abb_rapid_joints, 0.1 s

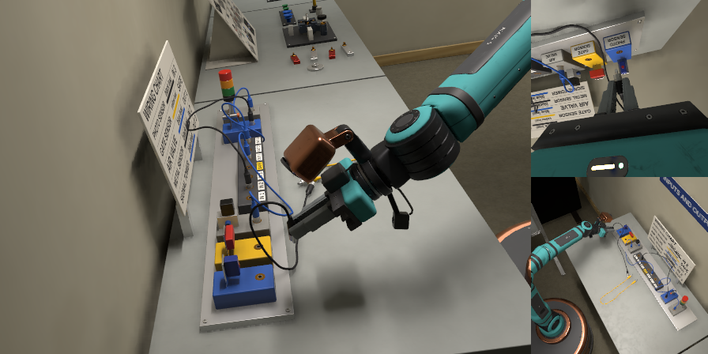R joints -12 -2 117 -69 28 84, 775 48 129, 81 -28 -52, 32 95 -1, 12. Camera 1005 703 627, -24 -83 -50, -93 35 -14
MoveAbsJ [-11.7,-1.8,116.5,-69.5,27.8,83.6], vmax, fine, tool0;
g_MoveTo 12.5;

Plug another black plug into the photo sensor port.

MoveAbsJ [-9.4,3.0,114.0,-75.1,23.6,90.3], vmax, fine, tool0;
g_MoveTo 0.0;
